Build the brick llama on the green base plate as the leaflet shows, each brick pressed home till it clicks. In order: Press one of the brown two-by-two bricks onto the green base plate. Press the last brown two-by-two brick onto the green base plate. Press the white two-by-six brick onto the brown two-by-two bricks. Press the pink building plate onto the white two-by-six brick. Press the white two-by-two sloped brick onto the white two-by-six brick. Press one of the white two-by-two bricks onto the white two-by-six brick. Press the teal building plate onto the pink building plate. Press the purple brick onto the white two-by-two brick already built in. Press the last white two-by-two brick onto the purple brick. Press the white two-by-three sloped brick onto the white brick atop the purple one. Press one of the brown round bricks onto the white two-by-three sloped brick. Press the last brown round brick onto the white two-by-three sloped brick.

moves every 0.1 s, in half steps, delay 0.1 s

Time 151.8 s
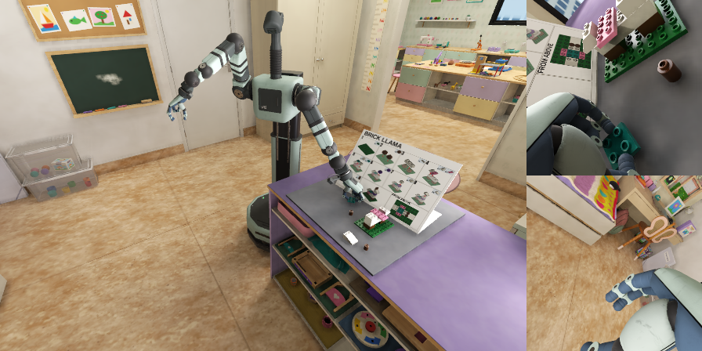C532 R394601544500600501400500498047t513509604i520569605m505569605r492534555e465525595 L598679472500600500414500550016t514481591i514442591m506462553r492465548e544574511

L508462485499508503500r500499499
L515460472502514504500
L523460451503522505500
L530462430501530506500e546496493
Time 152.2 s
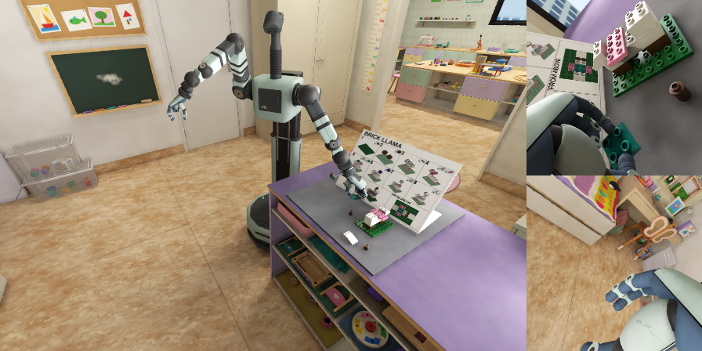C532 R394601544500600501400500498047t513509604i520569605m505569605r492534555e465525595 L600672469498600501417498555016t514481591i514442591m506462553r492464547e547568512

L535464418499534507500e558506491
L537464413498536510500e572514492
L535466418498536510500
L528474430499532507500
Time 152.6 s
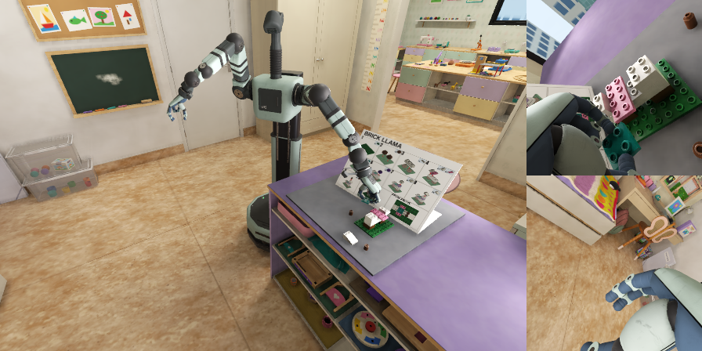C532 R394601544500600501400500498047t513509604i520569605m505569605r492534555e465525595 L608663449492600502435493576016t514481591i514442591m506462553r492464546e564569510

L521488447498526505500
L515502462498520505500
L510514480497510504500
L505518493
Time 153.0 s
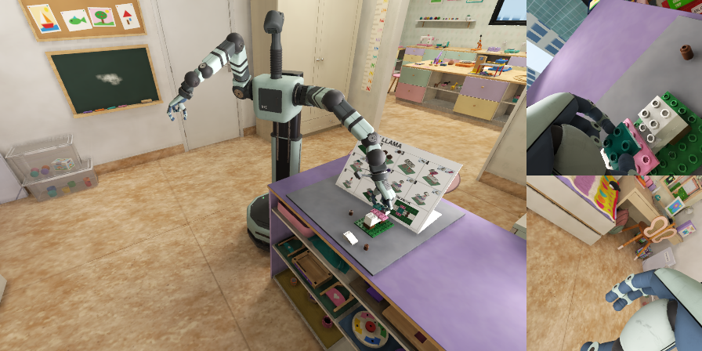C532 R394601544500600501400500498047t513509604i520569605m505569605r492534555e465525595 L612662439489599504449491586016t514481591i514442591m506462553r492464546e573575510

L500510500498500501500
hold
hold
L500498504
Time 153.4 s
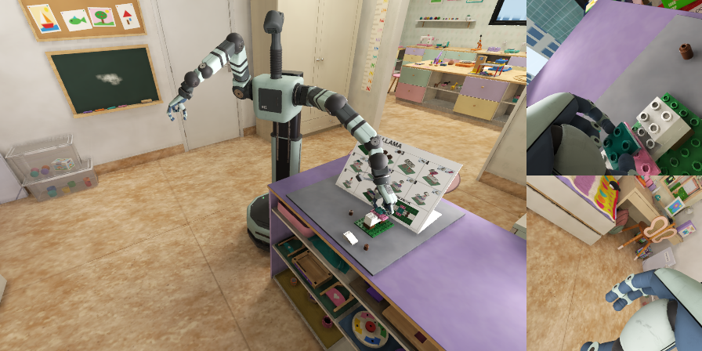C532 R394601544500600501400500498047t513509604i520569605m505569605r492534555e465525595 L613665437488599503450491586016t514481591i514442591m506462553r492464546e575578509

hold
hold
hold
L498498505
hold
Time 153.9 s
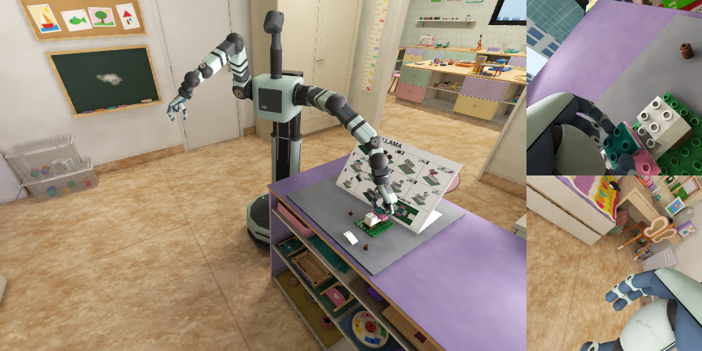C532 R394601544500600501400500498047t513509604i520569605m505569605r492534555e465525595 L613665437488599503450491586016t514481591i514442591m506462553r492464546e576578509

hold
hold
L502502504501500502500
L503506505504500503500
L503508505
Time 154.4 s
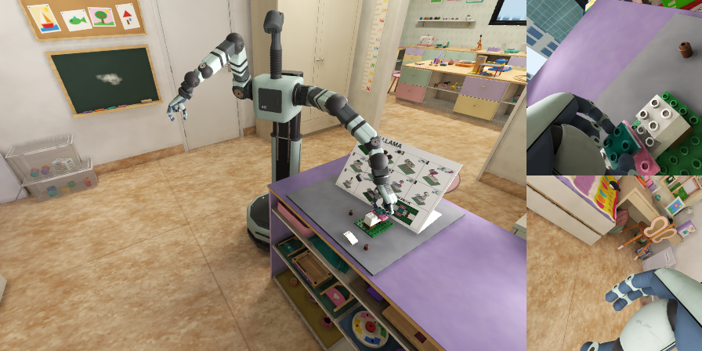C532 R394601544500600501400500498047t513509604i520569605m505569605r492534555e465525595 L613665438487599504450490586016t514481591i514442591m506462553r492464546e576579510

L500506504
L498504505
L497502504
hold
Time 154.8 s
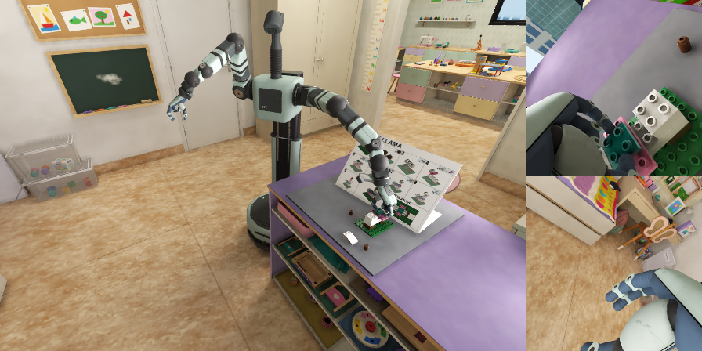C532 R394601544500600501400500498047t513509604i520569605m505569605r492534555e465525595 L613667438487599505450489586016t514481591i514442591m506462553r492464546e577580509

hold
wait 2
L502498504499500503500
hold
Lt499493497i501506498
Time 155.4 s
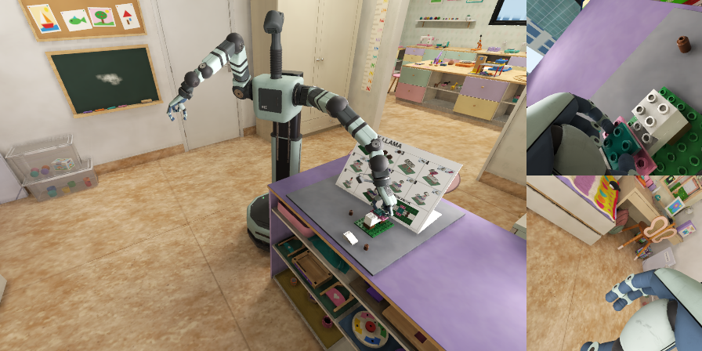C532 R394601544500600501400500498047t513509604i520569605m505569605r492534555e465525595 L614667438486599505450489586016t514481591i514442591m506462553r492464546e578581510

L496500502
L498502501
L499502503
L500502504
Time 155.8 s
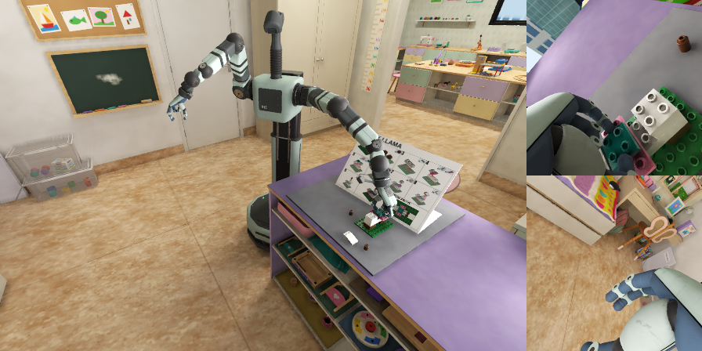C532 R394601544500600501400500498047t513509604i520569605m505569605r492534555e465525595 L613668438486599505451489586016t513481591i514442591m506462553r492464546e578581510

hold
L500502504
hold
L500498504
hold
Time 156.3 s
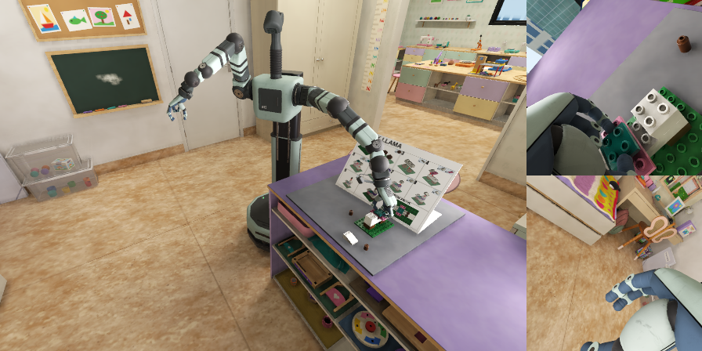C532 R394601544500600501400500498047t513509604i520569605m505569605r492534555e465525595 L613668438486599504451489586016t513481591i514441591m506462553r492464546e578581510

L500498504
hold
hold
Lt501496498i501505499
